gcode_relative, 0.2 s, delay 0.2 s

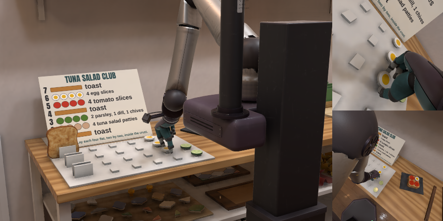R 461 58 26, 0 -21 -98, 100 1 0, 23, tips 15 20 124, 15 72 125, 7 43 74, -10 40 66, -22 39 59. Base. Camera -831 708 529, 87 -44 -24, -45 -89 -1

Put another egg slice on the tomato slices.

G91 G1 X0.0 Y0.0 Z0.0 A0.0 B0.0 C0.0 S7.2
M100 (thumb) 0.8 9.2 -1.7
M100 (index) 1.1 -9.0 -1.7
M100 (middle) 0.0 0.0 -2.3
M100 (ring) 0.0 0.0 -3.1
M100 (little) 0.8 0.0 -3.0
